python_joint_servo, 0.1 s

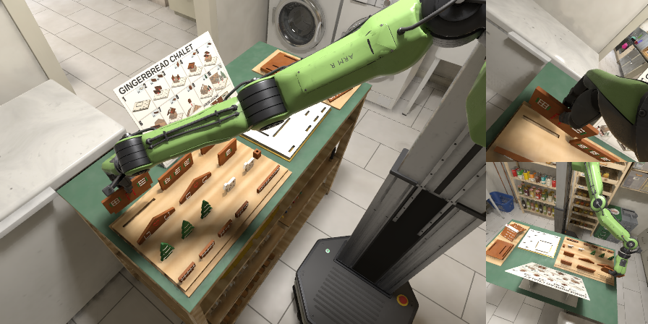R joints 33 42 37 -62 68, 470 -668 156, 0 0 -100, 1 -100 0, 2, tips 15 35 124, 21 53 126, 4 52 125, -12 51 121. Torso joints 923. Base. Camera 632 -133 836, -49 -39 -78, -62 79 -1
arm.servo_j([0.583, 0.736, 0.638, -1.087, 1.179])
arm.gripper.move(0.002)
arm.move_thumb(0.015, 0.035, 0.124)
arm.move_index(0.021, 0.053, 0.126)
arm.move_middle(0.004, 0.052, 0.125)
arm.move_ring(-0.012, 0.051, 0.121)
torso.move(0.923)
base.move(0.000, 0.000, 0.000)

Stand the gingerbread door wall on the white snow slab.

arm.servo_j([0.581, 0.734, 0.634, -1.082, 1.181])
arm.gripper.move(0.000)
arm.move_thumb(0.014, 0.057, 0.116)
arm.move_index(0.020, 0.040, 0.121)
arm.move_middle(0.004, 0.048, 0.123)
arm.move_ring(-0.012, 0.048, 0.120)
torso.move(0.929)
